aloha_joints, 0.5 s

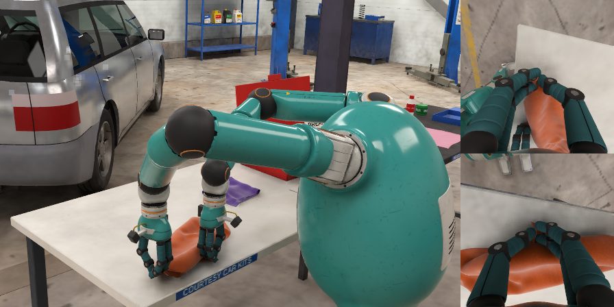R joints 108 5 -99 82 98 -63 10, 336 158 18, 0 2 -100, 6 100 2, 0, tips 0 -11 146, 12 4 148, -12 4 146. L joints 108 84 -122 115 -85 53 38, 390 347 49, 0 0 -100, 99 -14 0, 0, tips 0 7 145, 12 -2 147, -12 -4 147. Torso joints 475. Base. Camera -277 1293 717, 43 -85 -30, -89 -46 4
[1.878, 1.465, -2.131, 2.012, -1.488, 0.932, 0.662, 0.00, 0.000, 0.007, 0.145, 0.012, -0.002, 0.147, -0.012, -0.004, 0.147, 1.891, 0.088, -1.730, 1.433, 1.710, -1.095, 0.169, 0.00, 0.000, -0.011, 0.146, 0.012, 0.004, 0.148, -0.012, 0.004, 0.146, 0.475, 0.000, 0.000, 0.000]

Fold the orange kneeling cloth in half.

[1.905, 1.507, -2.081, 2.008, -1.438, 1.019, 0.072, 0.00, 0.000, -0.021, 0.127, 0.012, 0.021, 0.133, -0.012, 0.022, 0.133, 1.998, 0.234, -1.673, 1.623, 1.769, -1.131, 0.339, 0.00, 0.000, 0.021, 0.127, 0.012, -0.022, 0.133, -0.012, -0.018, 0.133, 0.476, 0.000, 0.000, 0.000]
